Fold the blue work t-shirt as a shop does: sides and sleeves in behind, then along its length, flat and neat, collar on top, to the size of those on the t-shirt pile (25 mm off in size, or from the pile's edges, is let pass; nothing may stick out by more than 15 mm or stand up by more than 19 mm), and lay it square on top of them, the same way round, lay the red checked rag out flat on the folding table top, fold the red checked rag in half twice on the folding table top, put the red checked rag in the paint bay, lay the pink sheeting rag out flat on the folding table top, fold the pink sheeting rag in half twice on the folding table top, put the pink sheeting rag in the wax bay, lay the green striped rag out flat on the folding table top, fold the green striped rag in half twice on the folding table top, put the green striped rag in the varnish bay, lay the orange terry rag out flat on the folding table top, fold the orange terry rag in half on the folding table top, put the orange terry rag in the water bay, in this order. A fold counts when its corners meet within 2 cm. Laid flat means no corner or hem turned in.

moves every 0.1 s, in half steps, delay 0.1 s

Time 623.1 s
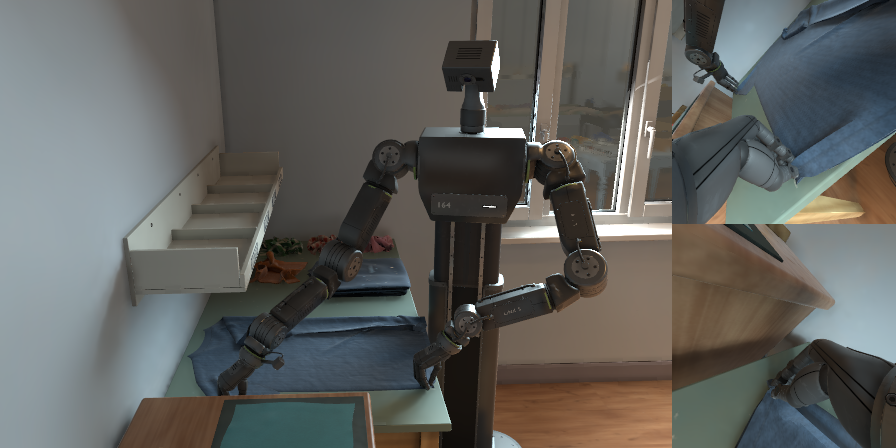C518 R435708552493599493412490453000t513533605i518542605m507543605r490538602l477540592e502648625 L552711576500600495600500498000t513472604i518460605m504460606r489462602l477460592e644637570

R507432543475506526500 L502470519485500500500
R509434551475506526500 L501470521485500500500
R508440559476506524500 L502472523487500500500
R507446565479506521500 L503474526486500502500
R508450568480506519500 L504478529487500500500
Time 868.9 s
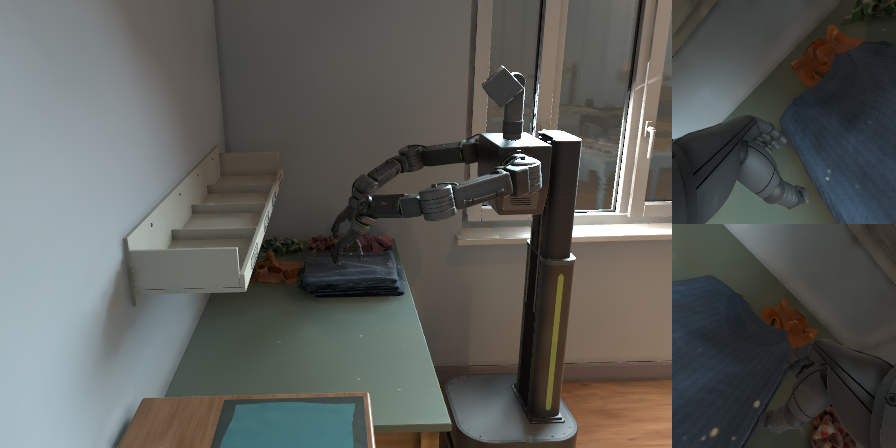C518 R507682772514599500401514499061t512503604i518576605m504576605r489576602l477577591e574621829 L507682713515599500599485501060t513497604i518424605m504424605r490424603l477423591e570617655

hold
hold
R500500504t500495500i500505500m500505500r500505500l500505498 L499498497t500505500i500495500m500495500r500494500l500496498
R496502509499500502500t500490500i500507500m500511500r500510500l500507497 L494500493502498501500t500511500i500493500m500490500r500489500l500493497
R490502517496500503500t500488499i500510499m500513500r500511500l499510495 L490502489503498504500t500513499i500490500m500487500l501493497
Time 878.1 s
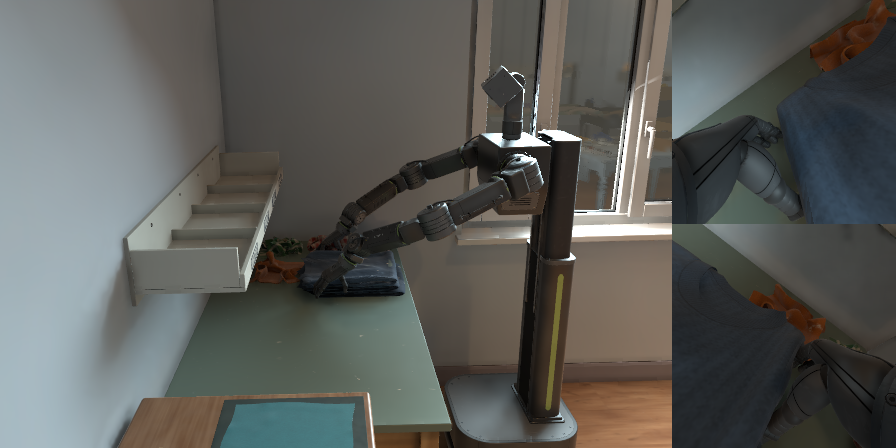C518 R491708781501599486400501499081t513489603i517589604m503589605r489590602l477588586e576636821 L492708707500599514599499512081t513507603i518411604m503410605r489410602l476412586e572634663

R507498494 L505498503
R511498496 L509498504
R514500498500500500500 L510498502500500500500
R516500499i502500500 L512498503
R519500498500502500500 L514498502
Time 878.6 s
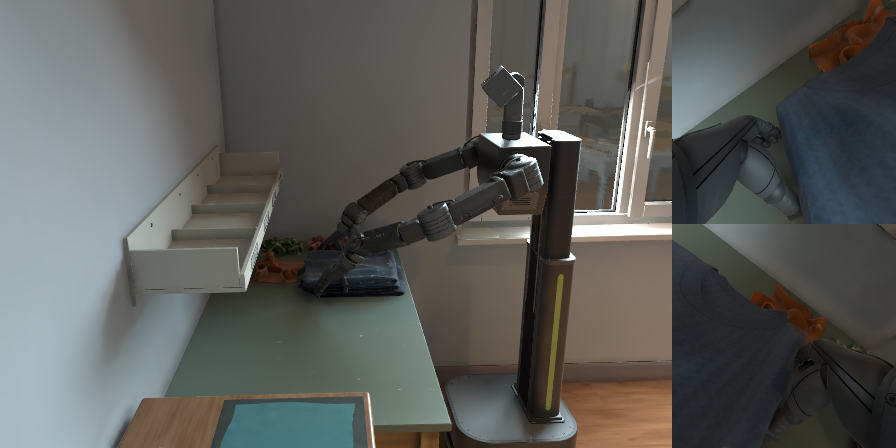C518 R493708781500599486400500499081t512490603i517590604m503589605r489590602l477588586e576636823 L493708708500599513599499512081t512506603i517411604m503410605r489410602l476412586e572634663

R520498496i502500500 L512498503500502500500
R518498495 L512498503
R517498497i503500500 L512498503
R517500497500500500500 L514498502
R517500497 L514498502i501500500
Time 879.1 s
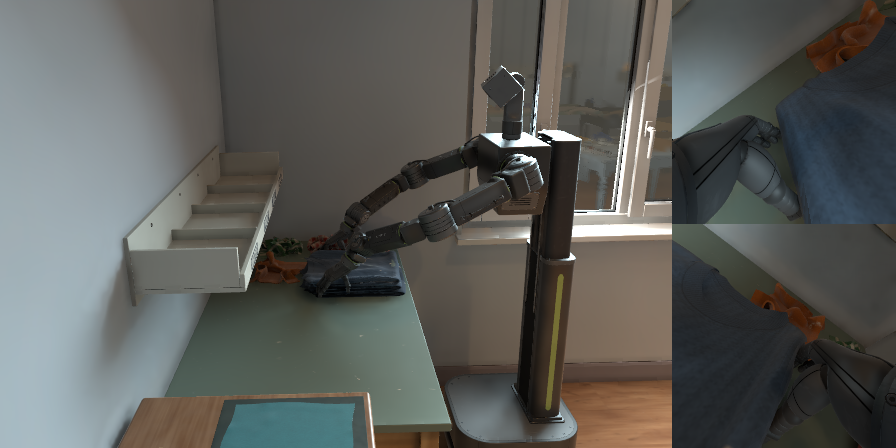C518 R495708781500599486400500501081t512490603i518589604m503589605r489590602l477588586e578636825 L494708708500599513599499511081t512506603i517411604m503410605r489410602l476412586e573634661

R515500496 L514498502
R517498497500500500500t502499499 L511502505503502499500
R520498496500502500500 L511502505
R520498496 L512502503
R517500497t503499500i502500499 L513500501i502501500
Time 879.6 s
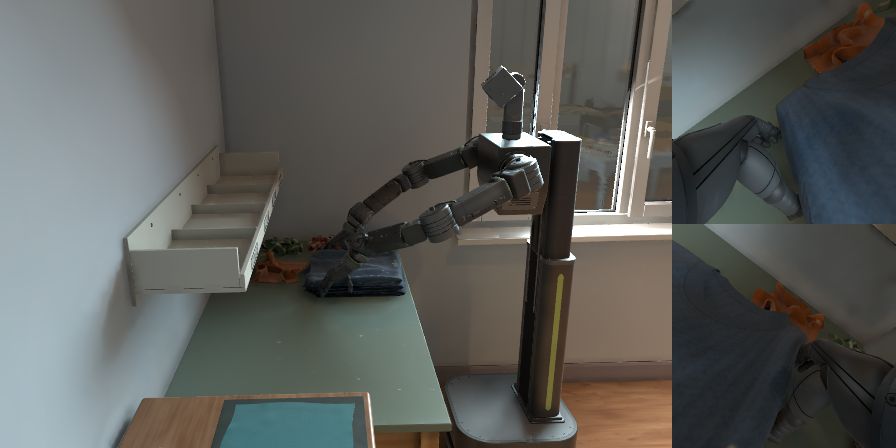C518 R498708781500599486400500502081t512490603i518589604m503589605r489590602l477588586e579637827 L496708709500599514599498510081t512506603i517410604m503410605r489410602l476412586e573634660

R512500497t503501500 L513498501500500500500i502502500
R511500496t503502501 Li502503501
Ri502501499 Li501506502
Rt503503501i501502499 Li501508503
Rt503503501i501502498
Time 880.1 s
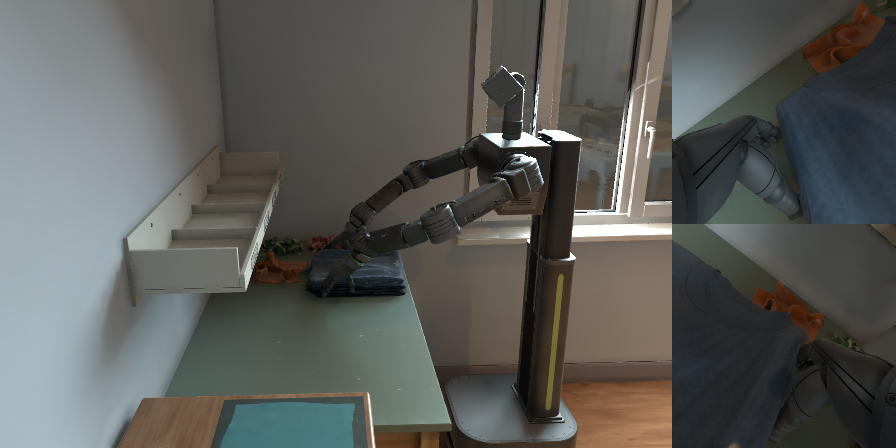C518 R500708781500599486400500502081t513492603i518588604m503589605r489590602l477588586e580637828 L498708709500599514599498510081t513507603i518414605m503410605r489410602l476412586e574634659

Ri501503498
Ri501503498 Li501506501
Rt503503500i501504498
Rt503501500i501504498
Ri501504498 Li500504501
Rt503501500i501504498 Li500503501
R503498499
Ri500504498
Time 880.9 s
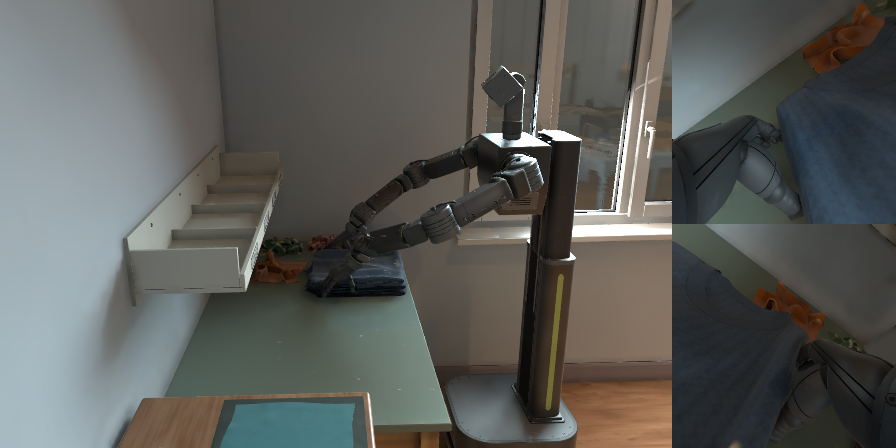C518 R500708780500599486400500502081t513493603i518591604m503589605r489590602l477588586e580637828 L498708709500599514600498510079t514507603i517419606m503410605r489410602l476412586e574634659

Ri500504498
Ri500504498
Rt502501501
Ri500504498 Li500501500
hold
Rt502501500
Ri500501500 Li501501500
Ri500499501
Rt502500500
Ri500498501 Li500502500
Li500502501
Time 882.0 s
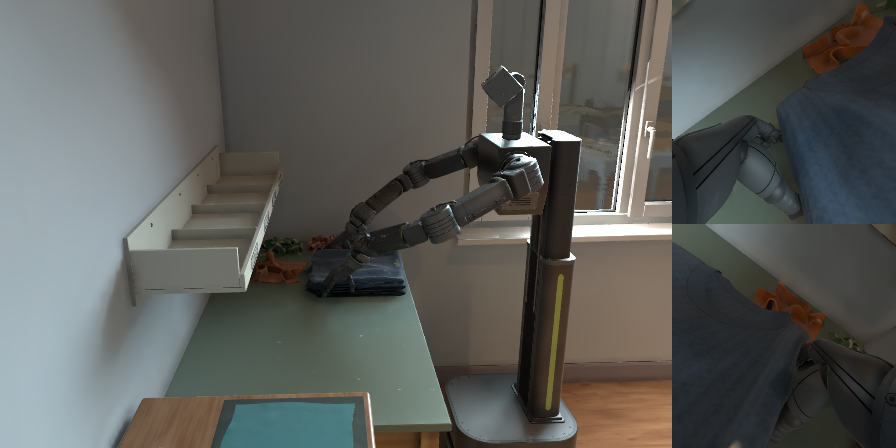C518 R500708780500599486400500502081t513493603i518589604m503589605r489590602l477588586e580637828 L498708709500599514600498510079t514506603i517420606m503410605r489410602l476412586e574634659

Li500502501
L502498501i500502501
Li501500499
Li501499499
Li501498499
Li500500501
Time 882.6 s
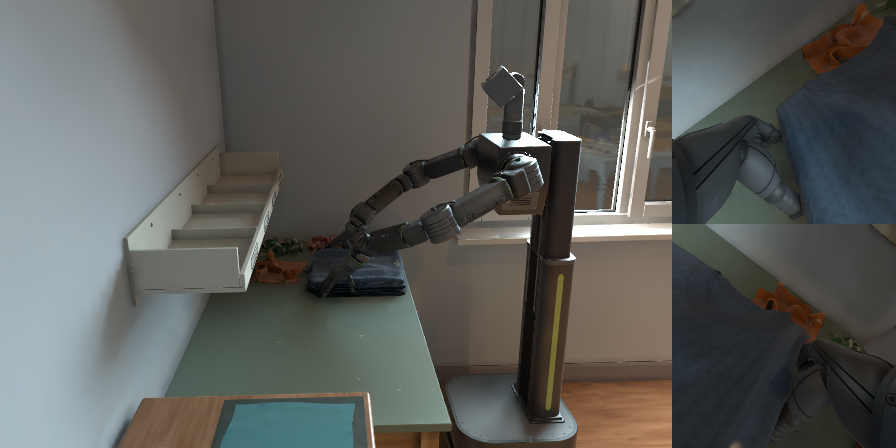C518 R500708780500599486400500502081t513493603i518589604m503589605r489590602l477588586e580637829 L498708709501599514600498510079t514506603i518419606m503410605r489410602l476412586e574634659

Li500501501
Li500501500
Li500499499
Li500498499
Li500498499
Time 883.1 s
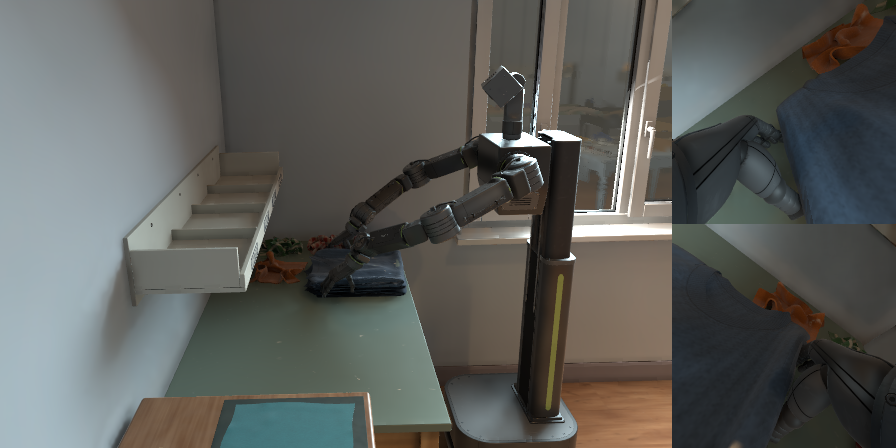C518 R500708781500599486400501502081t513493603i518589604m503589605r489590602l477588586e580637829 L498708709500599514600498510079t514506603i517419606m503410605r489410602l476412586e574634659

Ri500501500
hold
Li500498500
Li500494499
Ri500501500
Rt502501500 Li501495499
hold
Li500499500
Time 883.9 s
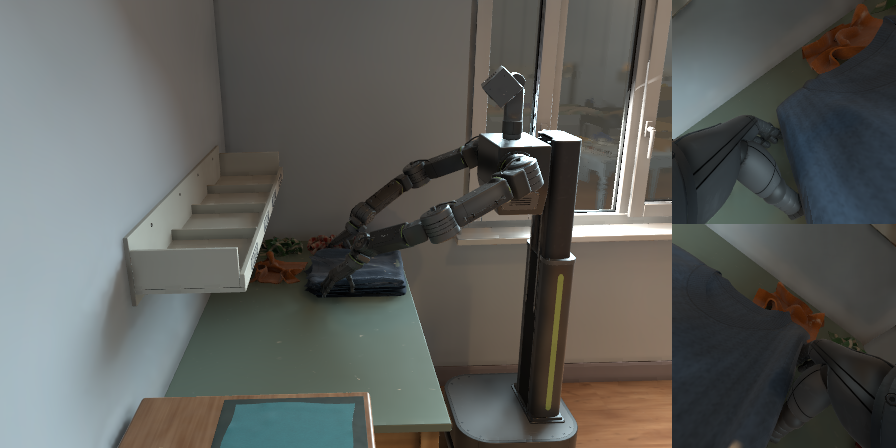C518 R500708781500599486400501502081t513493603i518590604m503589605r489590602l477588586e580637829 L498708709500599514600498510081t513506603i518411604m503410605r489410602l476412586e574634659

hold
hold
Ri500499500
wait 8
Ri500499500
Ri500498500
Ri500497501
Ri500500501
hold
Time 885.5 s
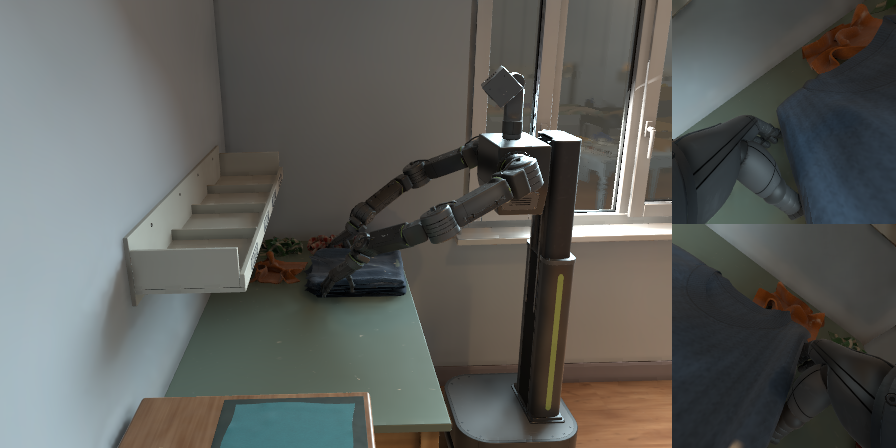C518 R500708781500599486400501502081t513493603i517588604m503589605r489590602l477588586e580637828 L498708709500599514600498510081t513506603i517411604m503410605r489410602l476412586e574634659

Ri500501500
Ri500501500
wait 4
R502500505t500511503i500496501m500496500r500495500l500497502 L503498495t500490503i500504501m500504500r500504500l501503502
R502498514t500516502i500491501m500490500r500490500l500493504 L503496488t500485502i500509501m500510500r500510500l501507504
R503498528t500517501i500488500m500488500r500487500l500491504 L504496478t499484501i500512501m500512500r500512500l501509504
R503492537t500510500m500488500r500487500l500490504 L503490470t500490500i500512500m500512500r500512500l500509504
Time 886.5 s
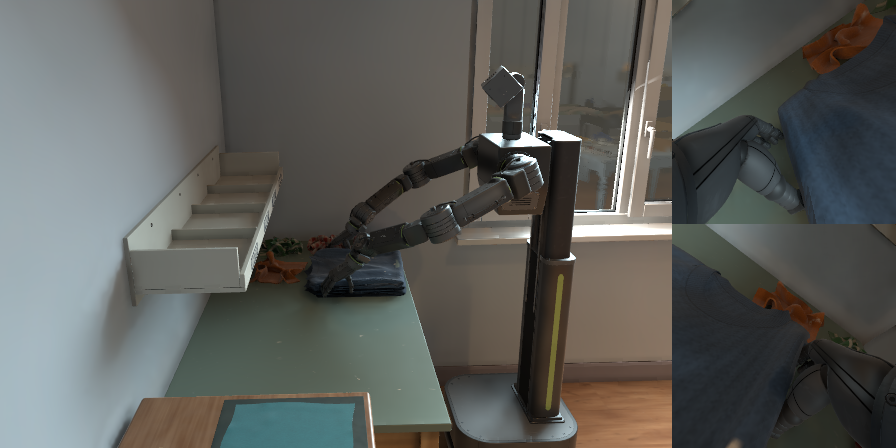C518 R500708782500599486400500502066t513503605i517581606m504583605r489583602l477583588e580637830 L498708708500599514600498510066t513496605i517418605m503417605r490417602l477416588e574634658

R505474531503500499500t500507499i500492499m500488500r500487500l500491503 L505474471496502498500t500494499i500511500m500512500r500512500l500509503
R507454523506498496500t499500500i500493500m500488500r500493500l500491501 L506456478495504497500t500501500i500511500m500512500r500512500l500510502
R509438509507496494500t500501500m500495500r500495500 L509440486493506497500t499500500i500504500m500505500r500505500
R513432501508494493500t500501500i500495500m500496500r500497500l500495500 L512432493492506494500t500498500i500504500m500504500r500504500l500505500
R517432497509496491500t500505500r500494500l500495500 L515430496492506494500t501487498i500505499e495454482
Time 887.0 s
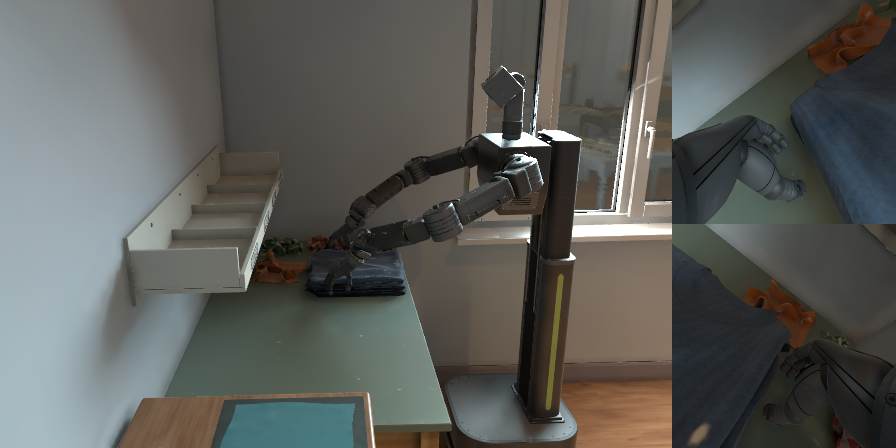C518 R501700787503599490400503500045t513511605i517569605m504568605r489568602l477569591e581632834 L499700703502599510600497507045t512489605i517432605m504432605r490432602l477431592e575629652

R519432493511496492500t501519497i500490499m500494499r500498500l500499500 L520430500491506491500t501500500i500502500
R523436489509498491500t500502500i500498500m500499500e490460507 L525432507491506491500t500495500i500504500m500503500
R524438482508498493500t500496500 L531438514493506492500t499505500i500499500m500501500
R529442476506500492500 L534444522493506492500t499502500
R534448470506500492500 L537450529494506493500
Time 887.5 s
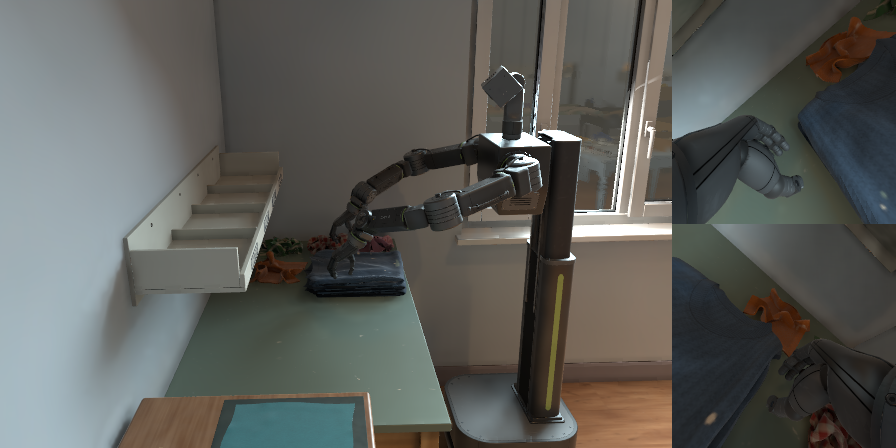C518 R505688785508600495400508499036t513516604i517565605m504565605r489566602l477568591e580624837 L503687704507600505600492504037t513485604i517436605m504435605r490433602l477432592e574620649

R537454464506500492500 L541454535494506493500
R536460460506500492500 L544458538494504493500t500501500
R533466462 L540464536496504494500
R529472465503500495500 L536472532496502494500
R523480473502498496500 L529482527498502495500
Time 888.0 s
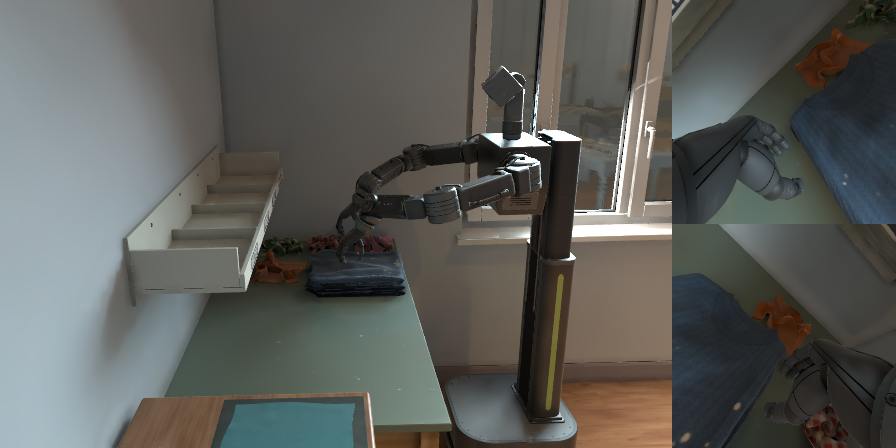C518 R512679778512599499401512500040t513513604i517566605m504566605r489566602l477568591e579621836 L511679711512599501599488501040t512487604i517435605m504435605r490433602l477432592e573616650

R517486482 L523488522
R512492488501500498500
hold
hold
hold
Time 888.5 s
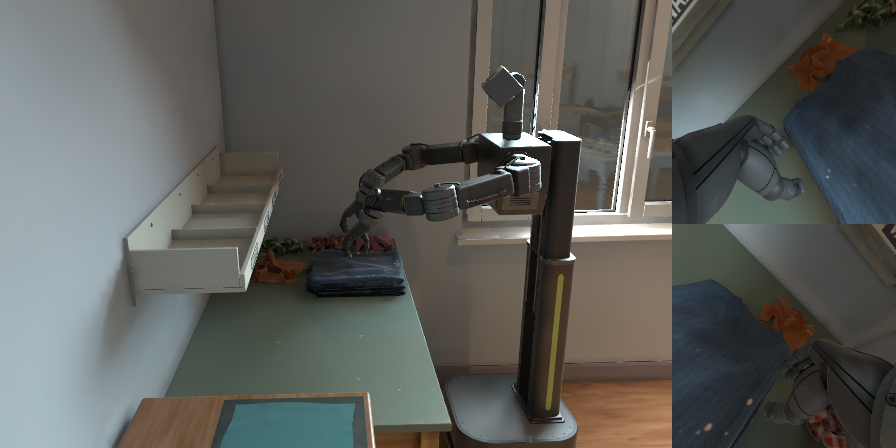C518 R514677775514599500401514499040t513513604i517566605m504566605r489566602l477568591e578620835 L514677715514599500599486500040t512487604i517435605m504435605r490433602l477432592e572616651

hold
hold
Rt513507501i501509500m500504501r500501500
Rt534523495i502528496m500517502r500511501l499503500
Rt544541482i504545485m500537498r498530497l496510498
Rt532554467i504541480m500550487r497546487l493523491
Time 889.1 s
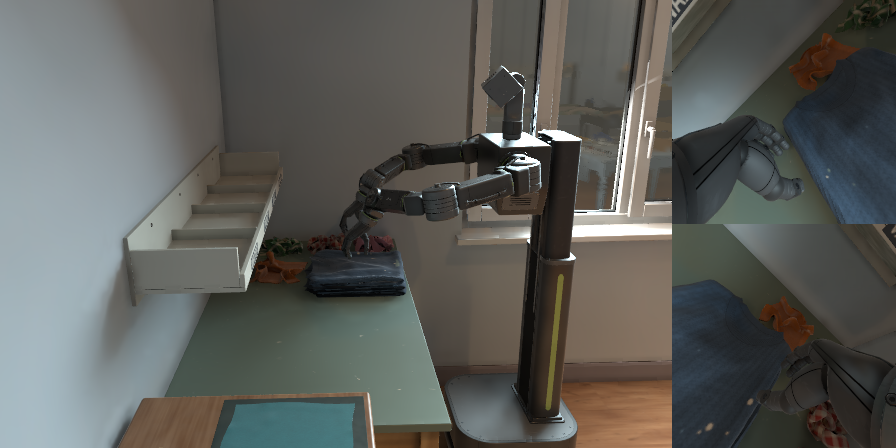C518 R514677775514599500401514499043t544531601i519592602m503583608r489578603l476572591e578620835 L514677715514599500599486500040t512487604i517435605m504435605r490433602l477432592e572616651

Rt500557461m500541483r497540483l492528484
Rt488539472i501510491r498522487
Rt489518487i501506493m500509493r499508493l497511491
Rt493505497m500507493r499506494l498506494
R502498501l498504496
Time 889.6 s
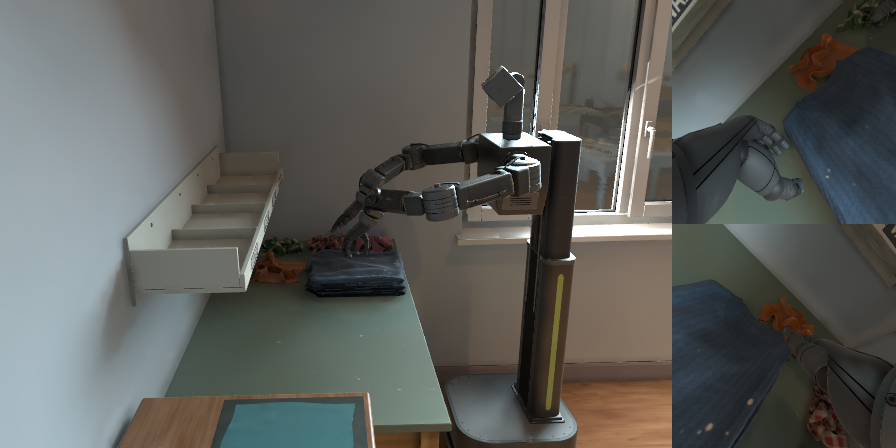C518 R514677775514599500401514499023t549586563i522619582m503625589r485618586l468600575e578620835 L514677715514599500599486500040t512487604i517435605m504435605r490433602l477432592e572616651

R497500501500500504500l499503497
R493502501500500509500
R487506500500500515500i500500501
R479510501501500521500l500501499
R472516503501500527500i500501500
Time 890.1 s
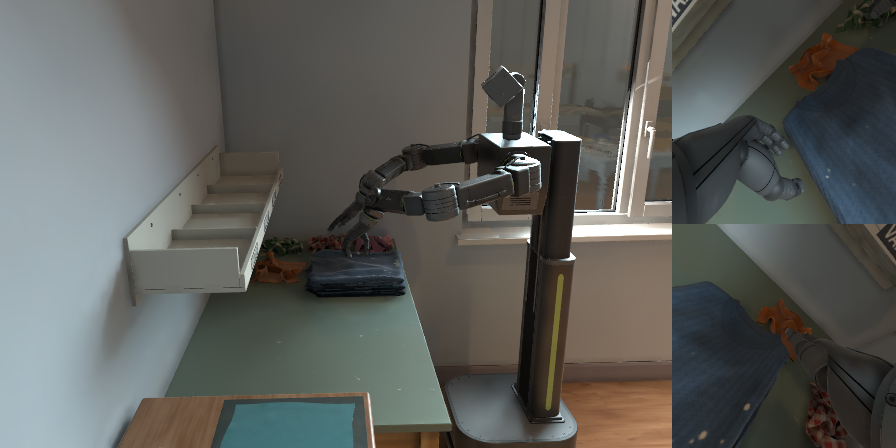C518 R512678775507600500400507500025t546587562i522620582m503629586r485621582l466603572e579622835 L514677715514599500599486500040t512487604i517435605m504435605r490433602l477432592e572616651

R468522503500500533500
R465528504500500538500
R463532505499500539500i500500499
R463540503499498539500i500501499e505538489
R462548500500498538500
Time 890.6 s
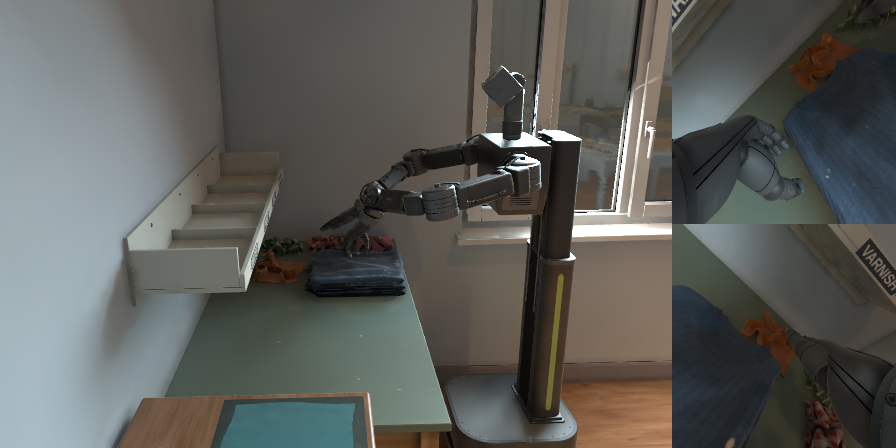C518 R503684776483598500402483499025t546587562i522620582m503629586r485621582l466604571e580628835 L514677715514599500599486500040t512487604i517435605m504435605r490433602l477432592e572616651

R463560498500500538500i500501498
R466570497501500536500i500501499
R473580496500500529500
R482582496500500520500i500499501
R492578498i500499501e503550461
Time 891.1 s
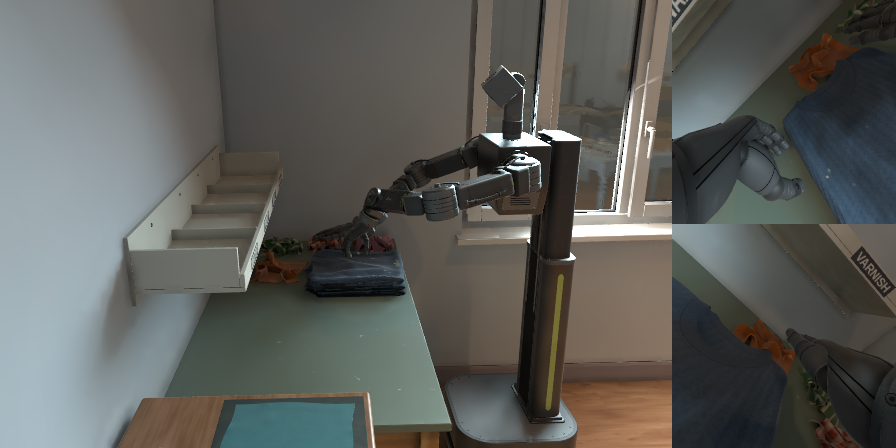C518 R495698776462593500408462499026t546587562i523622580m503629586r485621582l466604571e582640829 L514677715514599500599486500040t512487604i517435605m504435605r490433602l477432592e572616651

R499570497e502538468
R502554501501500503500 Le499496502
R504540502i500499500
R502522501
hold
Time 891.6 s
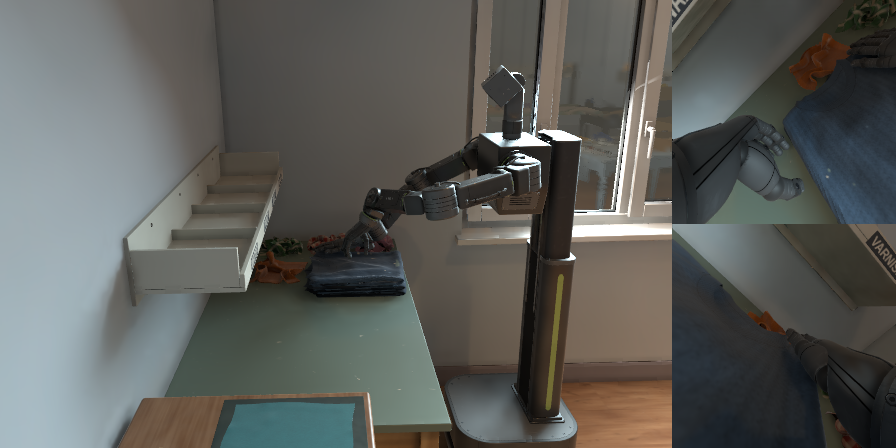C518 R495709776460592500408460499025t546587562i522620581m503629586r485621582l466604571e582645824 L514677715514599500599486500040t512487604i517435605m504435605r490433602l477432592e572615651

hold
Ri500500501
Ri500501500
hold
R503500499
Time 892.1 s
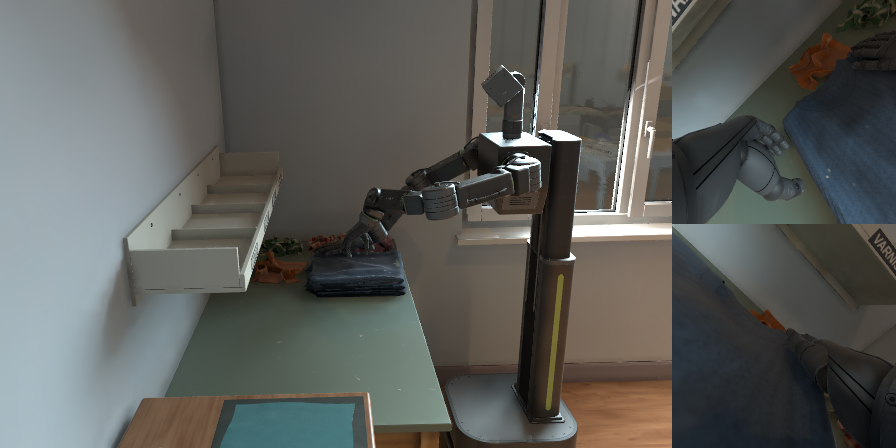C518 R495710776460592500408460499025t546587562i522621581m503629586r485621582l466604571e582646824 L514677715514599500599486500040t512487604i517435605m504435605r490433602l477432592e572615651

R503504499
R504508502
R502510501
R502510501
R503512499
R503512499
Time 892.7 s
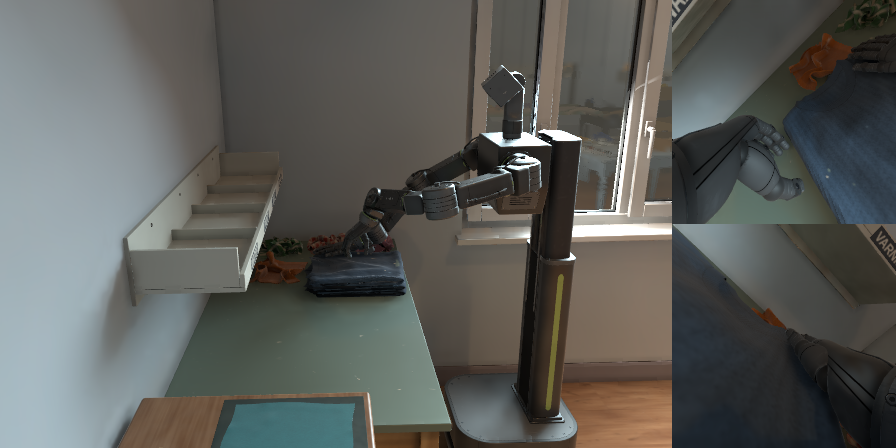C518 R495712776460592500408460499025t546587562i522621581m503629586r485621582l466604571e583647823 L514677715514599500599486500040t512487604i517435605m504435605r490433602l477432592e572615651

R503514499
R502510501499500502500
R504506502
hold
hold
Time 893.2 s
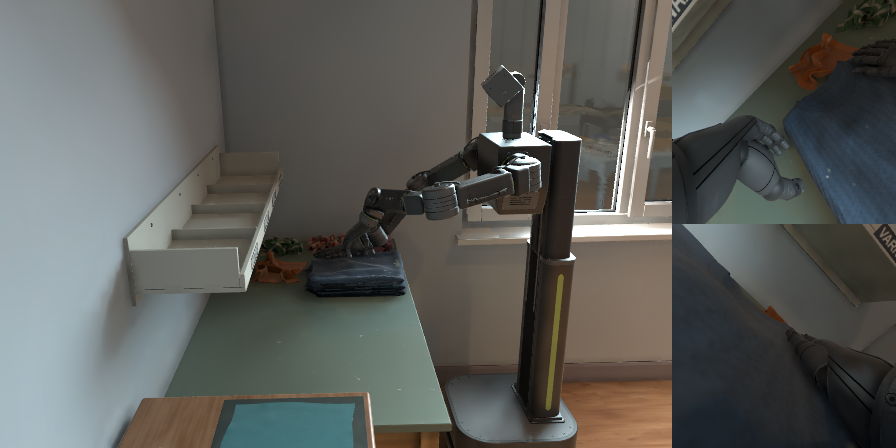C518 R495714776459591500409459499025t546587562i522621581m503629586r485621582l466604571e583648822 L514677715514599500599486500040t512487604i517435605m504435605r490433602l477432592e572615651

hold
R502490501
R502482501
R504468500
R507458499
R516452499501500498500
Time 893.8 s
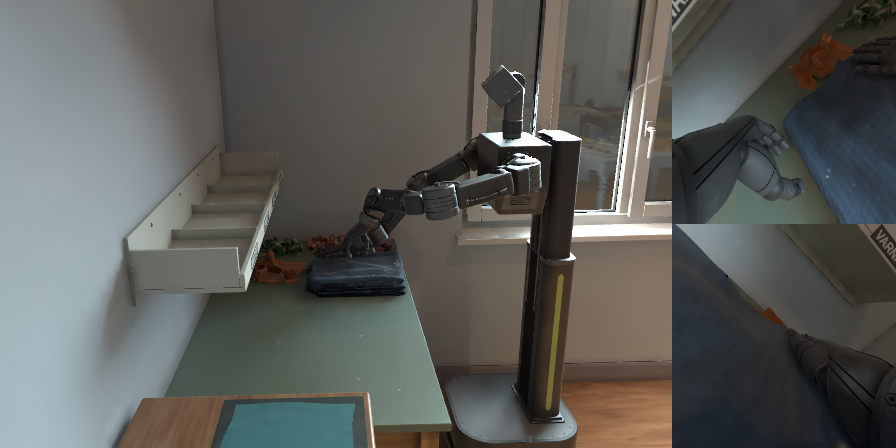C518 R496710776459591500409459499025t546587562i522621581m503629586r485621582l466604571e583647824 L514677715514599500599486500040t512487604i517435605m504435605r490433602l477432592e572615651

R527452499
R546466497e508482535
R561480497
R572492496
R574498497
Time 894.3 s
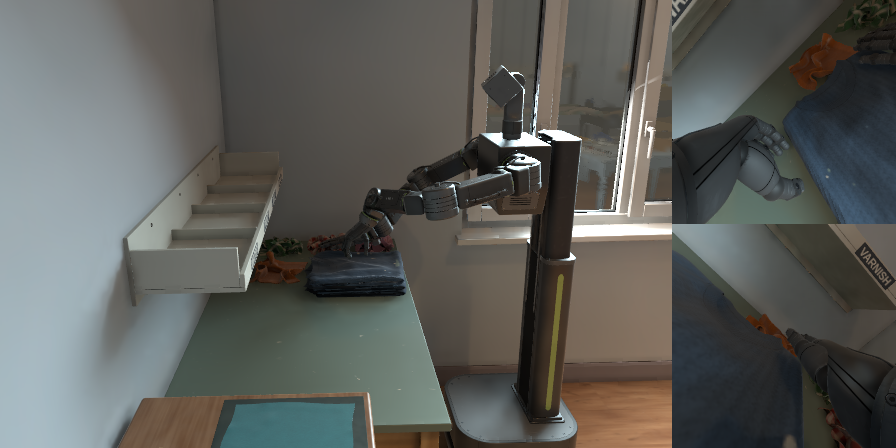C518 R505704776460592500408460499025t546587562i522621581m503629586r485621582l466604571e586644832 L514677715514599500599486500040t512487604i517435605m504435605r490433602l477432592e572615651

R574500497
R571504495
R557516496e519510511
R541530497e513512501
R525532498
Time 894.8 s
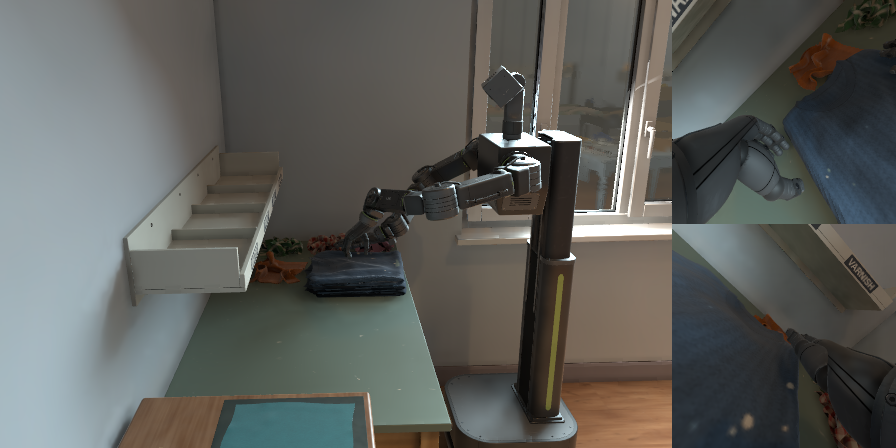C518 R517705775460592500408460499025t546587562i522621581m503629586r485621582l466604571e591646836 L514677715514599500599486500040t512487604i517435605m504435605r490433602l477432592e572615651

R513526500
R507516499
hold
hold
R502498501
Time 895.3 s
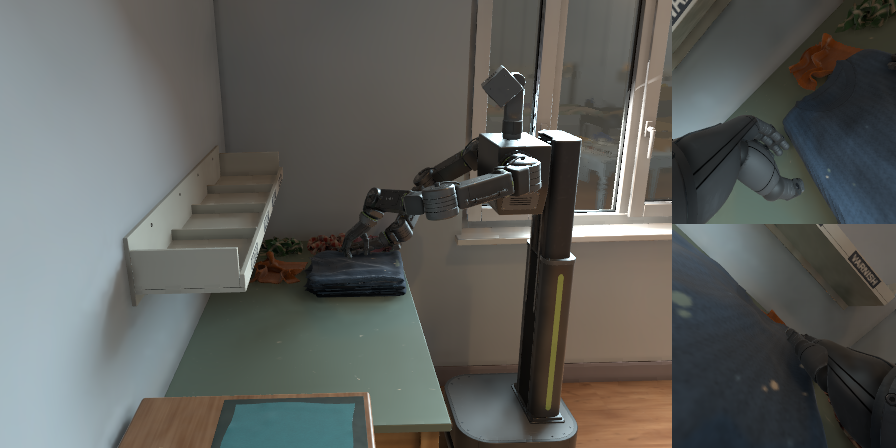C518 R519710775460592500408460499025t546587562i522621581m503629586r485621582l466604571e592647835 L514677715514599500599486500040t512487604i517435605m504435605r490433602l477432592e572615651

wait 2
R500500500
R500504500
R502508501
R502512501
R503512499
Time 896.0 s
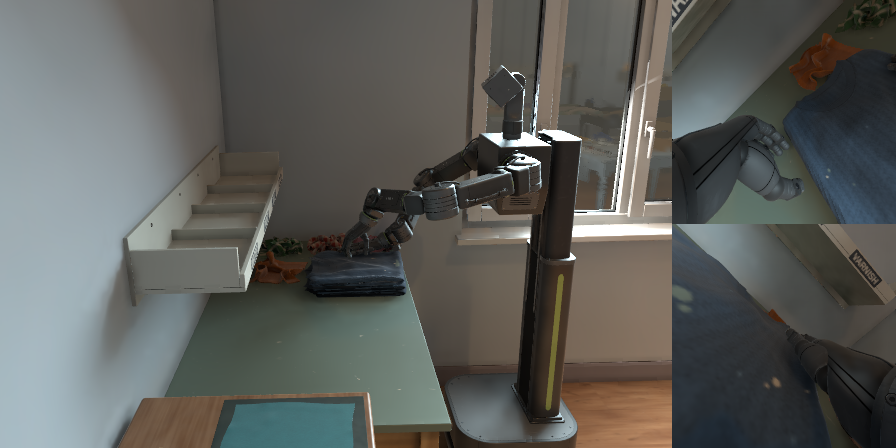C518 R519711775460592500408460499025t546587562i522621581m503629586r485621582l466604571e592648835 L514677715514599500599486500040t512487604i517435605m504435605r490433602l477432592e572615651

R503514499
R502514501499500502500
R502512501
R502510501
hold
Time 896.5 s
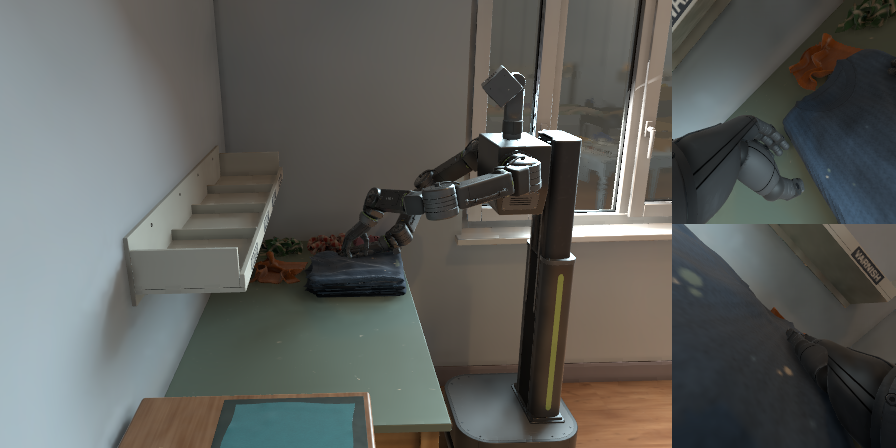C518 R519714775459591500409459499025t546587562i522621581m503629585r485621582l466604571e593649834 L514677715514599500599486500040t512487604i517435605m504435605r490433602l477432592e572615651

hold
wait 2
R503492499
R502482496m501500501
R503470495
R502462492
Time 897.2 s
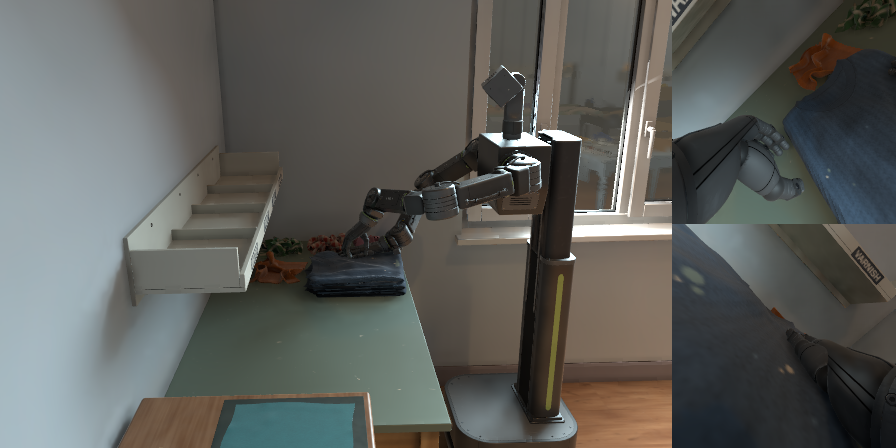C518 R519712775459591499409459499026t546587562i522621581m504629585r485621582l466604571e593649835 L514677715514599500599486500040t512487604i517435605m504435605r490433602l477432592e572615651

R502454486m500499500e487480505
R503454475
R503464460
R504480444501500498500m500499500 L503498499
R504492435m500499500
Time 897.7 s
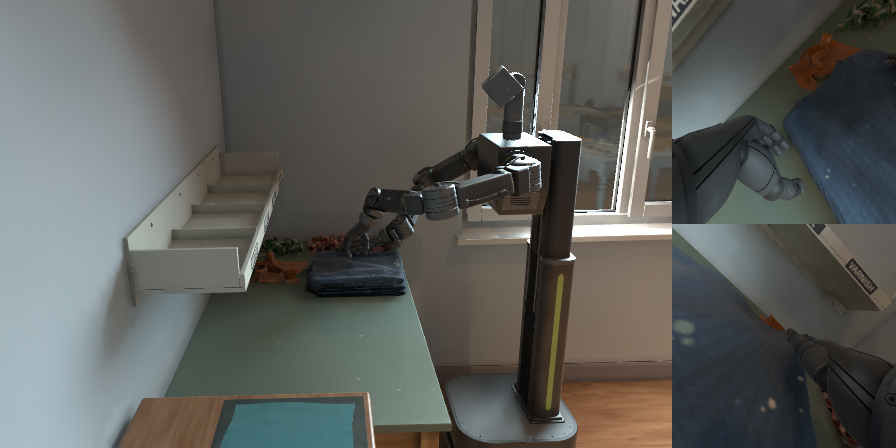C518 R519705771459591500409459499024t546587562i522621581m504626589r485621582l466604571e590647833 L514677715514599500599486500040t512487604i517435605m504435605r490433602l477432592e572615651

R503498431m500503496
R504498429e476518447
R503498431e474514446
R503498431
R504500435
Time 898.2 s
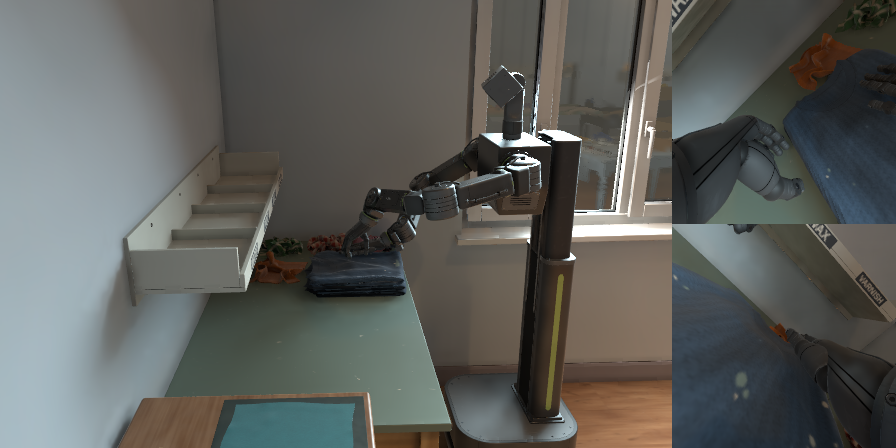C518 R520705755460592500408460499024t546587562i522621581m504626589r485621582l466604571e585650823 L514677715514599500599486500040t512487604i517435605m504435605r490433602l477432592e572615651

R503510446m500499500
R504522462m500503497
R504526478
R503524488
R503514495m500500499
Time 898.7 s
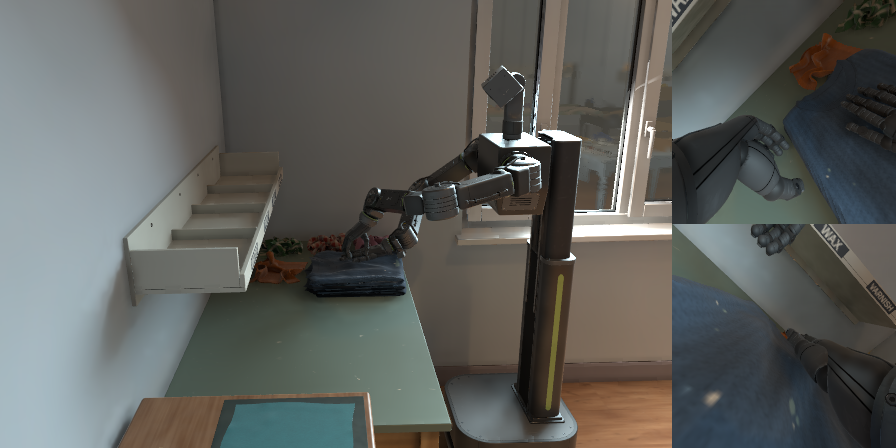C518 R520708747460592500408460499025t546587562i522621581m504628587r485621582l466604571e584654815 L514677715514599500599486500040t512487604i517435605m504435605r490433602l477432592e572615651

Rm500500499
hold
Rm500499500
Rm500503496
hold
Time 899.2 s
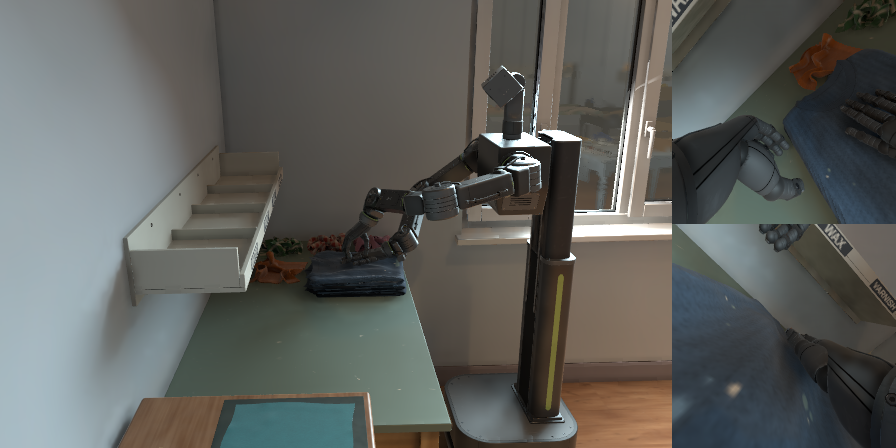C518 R520709747460592500408460499023t546587562i522621581m504624591r485621582l466604571e584655815 L514677715514599500599486500040t512487604i517435605m504435605r490433602l477432592e572615651

R500500500
R500504500
R501508498
R503512499499500502500
R503512499
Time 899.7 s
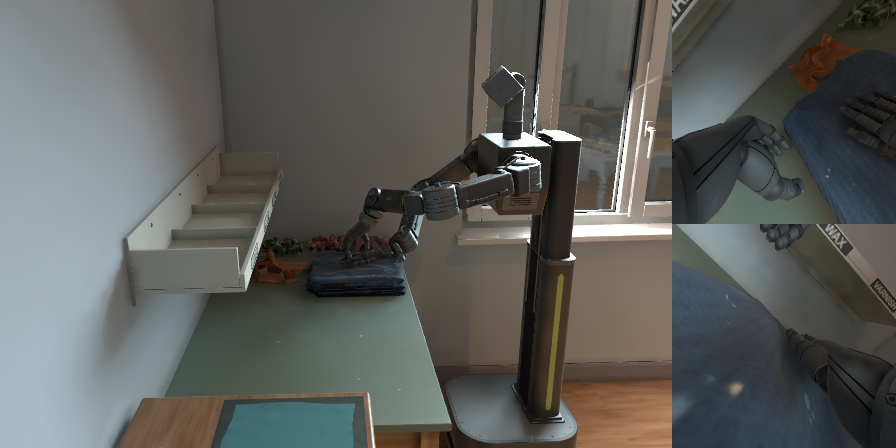C518 R520710747460592500408460499024t546587562i522621581m504626589r485621582l466604571e585655814 L514677715514599500599486500040t512487604i517435605m504435605r490433602l477432592e572615651

R502512501m500499500
R502512501m500503496
R500512500
R500510500e496498494
hold
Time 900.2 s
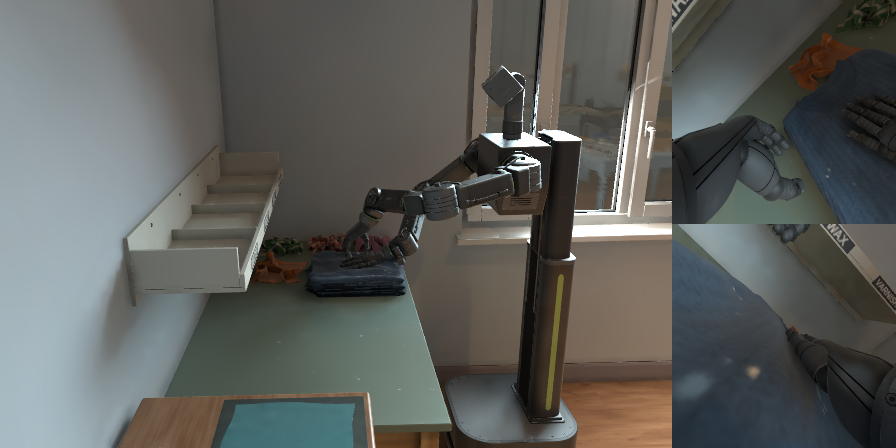C518 R520713747459591500409459499024t546587562i522621581m504626589r485621582l466604571e585656813 L514677715514599500599486500040t512487604i517435605m504435605r490433602l477432592e572615651

Rm500499500
Rm500500499
Rm499503495
Rm499505493
Rm499505492
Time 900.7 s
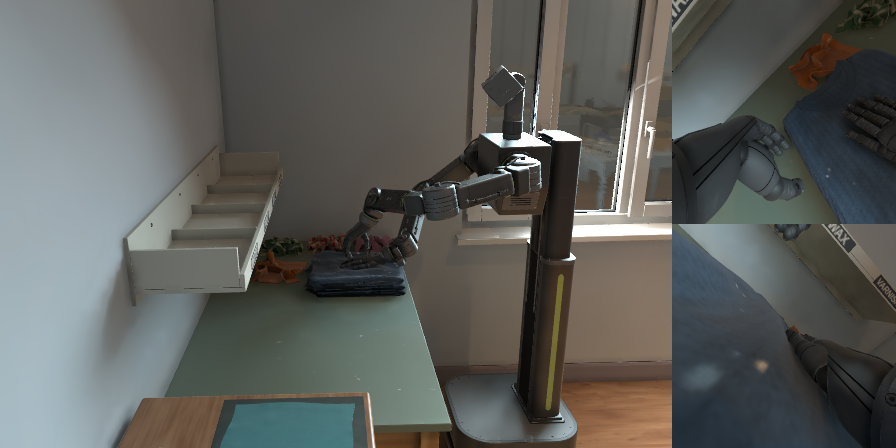C518 R520714747459591500409459499024t546587562i522621581m504626589r485621582l466604571e585656813 L514677715514599500599486500040t512487604i517435605m504435605r490433602l477432592e572615651

Rm500504493
Rm500500499
hold
R502496501
R502490501m500499500
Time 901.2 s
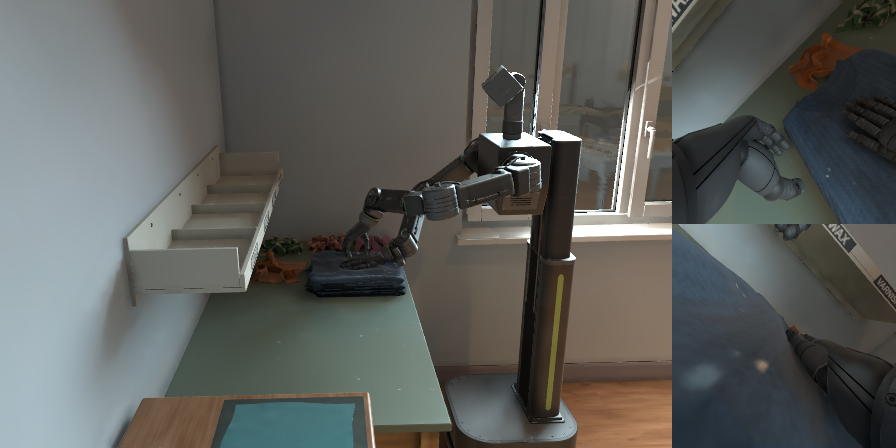C518 R520714747459591500409459499024t546587562i522621581m503626589r485621582l466604571e585656813 L514677715514599500599486500040t512487604i517435605m504435605r490433602l477432592e572615651

R502480501m500504495
R502466501m501504494
R504452502
R502436505m500499500
R500422509501500498500m500499500e484466525
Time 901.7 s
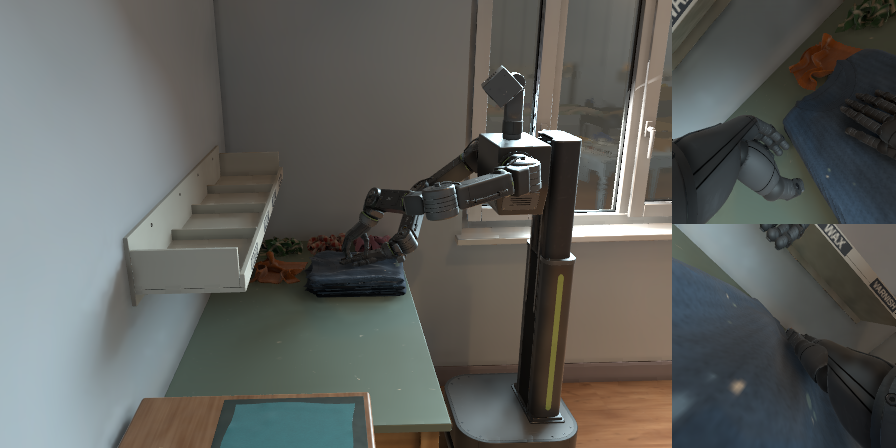C518 R520708747459591500409459499024t546587562i522621581m504627588r485621582l466604571e584653816 L514677715514599500599486500040t512487604i517435605m504435605r490433602l477432592e572615651

R497416516501500494500e482458529
R495418524501500489500m500504495e482452534
R492422536500500480500m500505494e485448542
R489426548500500476500e488442545
R489434557499500469500
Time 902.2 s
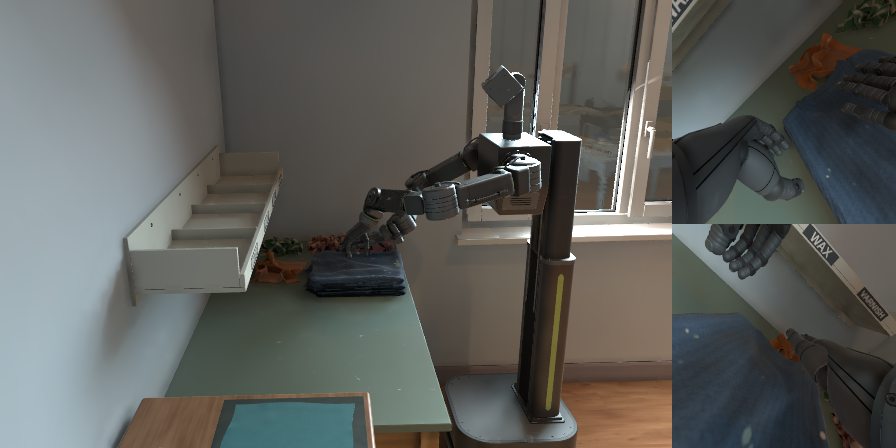C518 R519692752466594500406466499024t546587562i522621581m504626590r485621582l466604571e581644824 L514677715514599500599486500040t512487604i517435605m504435605r490433602l477432592e572615651

R487442560500500467500
R486452562500500462500
R486460562500500462500
R487466560500500462500m500499500
R487470556499500464500m500503497
